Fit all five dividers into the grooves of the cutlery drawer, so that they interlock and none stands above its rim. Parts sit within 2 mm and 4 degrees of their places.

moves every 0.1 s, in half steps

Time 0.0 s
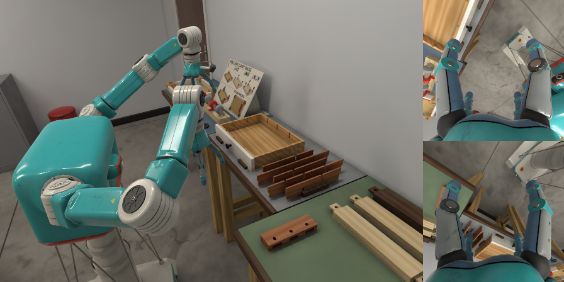C530 R479612412500600500478500597126t500427623i572500623m500572623r428500623e458591351 L476590507500600500522500403126t500573623i573500623m500427623r427500623e422569542

R498498499 L498496499
B502500497
B506500488
B510500475
R499496498 L499498498 B516499464
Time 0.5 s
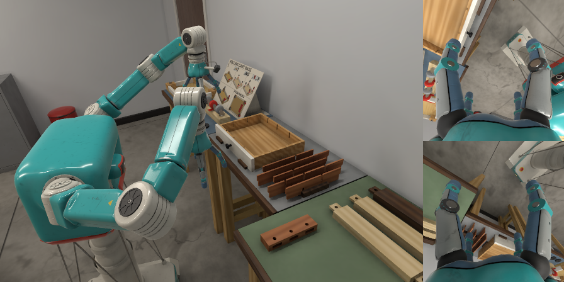C530 R480612408500600500483500598126t500427623i572500623m500572623r428500623e457591349 L481590503500600500517500402126t500573623i573500623m500427623r427500623e427569541

B521497455
B525496448
R501500498 L502500499 B529494444
L499496498 B533492446
R501498498 B535489447
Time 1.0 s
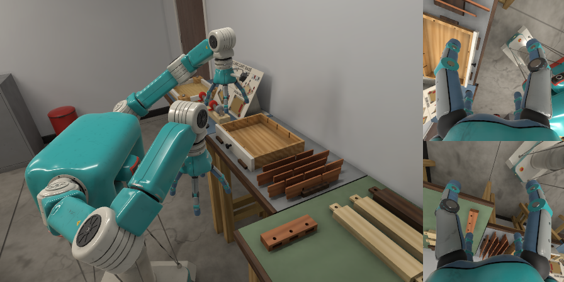C530 R481612383500600500509500600126t500427623i572500623m500572623r428500623e444591332 L507590474500600500492500400126t500573623i573500623m500427623r427500623e462569526

B536487445
L499496498 B537485446
B537483449
B537481451
B535479456
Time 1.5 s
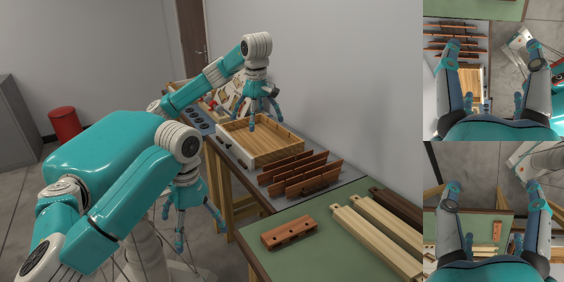C530 R478612359500600500533500594126t500427623i572500623m500572623r428500623e428591318 L526590441500600500467500406126t500573623i573500623m500427623r427500623e499569499

B532477463
B527475472
R499496502 B522474481
L497496503 B517472492
B511471503
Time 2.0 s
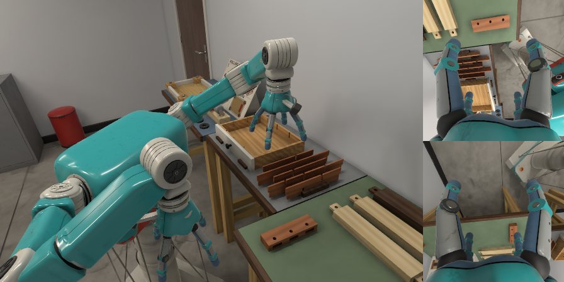C530 R474612342500600500550500587126t500427623i572500623m500572623r428500623e417591312 L536590413500600500450500413126t500573623i573500623m500427623r427500623e519569477

L496496505
hold
hold
hold
hold
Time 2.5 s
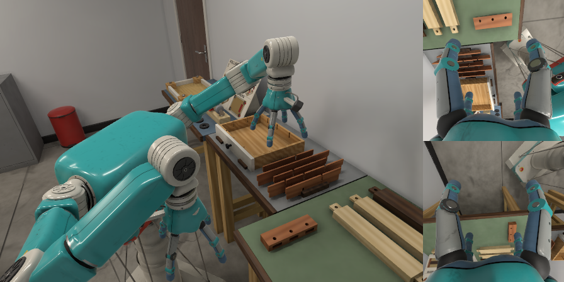C530 R477612343500600500547500588126t500427623i572500623m500572623r428500623e422591311 L537590417500600500453500412126t500573623i573500623m500427623r427500623e519569479

hold
hold
hold
L503498505500490500500t500496500i496500500m500504500r504500500e498494508 B500500500
L507498512500476500500t500488500i488500500m500512500r512500500e494486513
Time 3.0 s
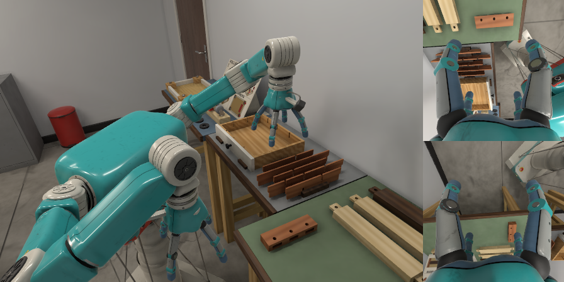C530 R478612343500600500547500588126t500427623i572500623m500572623r428500623e422591311 L538590418500600500458500409126t500570623i570500623m500430623r430500623e519569480

L512496518500464500500t500488500i488500500m500512500r512500500e493480519
L517494523500452500500t500490500i489500500m500511500r511500500e490474522
R498496501 L524496527500438500500t500494500i489500500m500511500r511500500e484466527
L531498531500428500500t500495500i489500500m500511500r511500500e489476526
R498498499 L532496536501424498500t500495500i489500500m500511500r511500500e495488526
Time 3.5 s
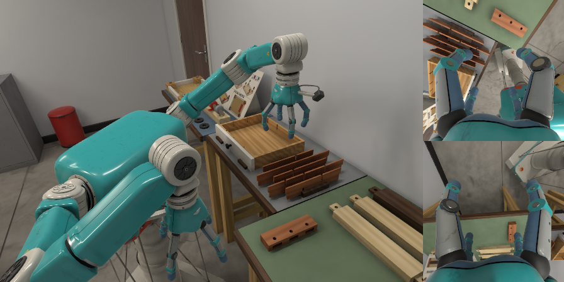C530 R478612343500600500547500588126t500427623i572500623m500572623r428500623e422591311 L544590424499600500505500400096t500556624i553500624m500447624r447500624e516562486

L530498535501422498500t500494500i489500500m500511500r511500500
L530496535500422500500t500493500i489500500m500511500r511500500
L530498535500422500500t500492500i488500500m500512500r512500500
L530506535500424500500t500491500i488500500m500512500r512500500
L528518535500424500500t500491500i488500500m500512500r512500500
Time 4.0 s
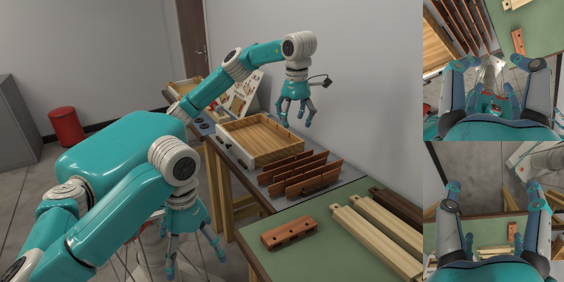C530 R477612343500600500547500588126t500427623i572500623m500572623r428500623e422591311 L552591433499600500570500429068t500545624i536500624m500464624r464500624e517561491

R499498502 L529534539500422500500t500489500i488500500m500512500r512500500
L529550539501422498500t500488500i494500500m500506500r506500500
L529564537501422498500t500487499i495500499m500505499r505500499e510510540
L530574535500422500500t500495499i492500498m500508498r508500498e511512536
L530582535500422500500t500486495i477500490m500523490r523500490e517522536
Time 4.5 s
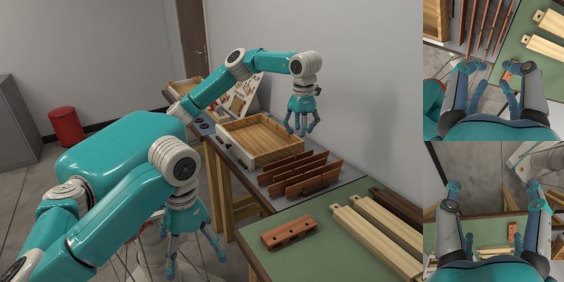C530 R477612343500600500547500588126t500427623i572500623m500572623r428500623e422591311 L562608444500600500600500503037t500528623i522500622m500478622r478500622e520564502

L532588536500424500500t500498499i497500499m500503499r503500499e520530534
L531590538500422500500t500488496i489500495m500511495r511500495
L530588535500422500500t500502503i512500505m500488505r488500505
L528584535500422500500i510500504m500490504r490500504
L528578535500424500500t500505503
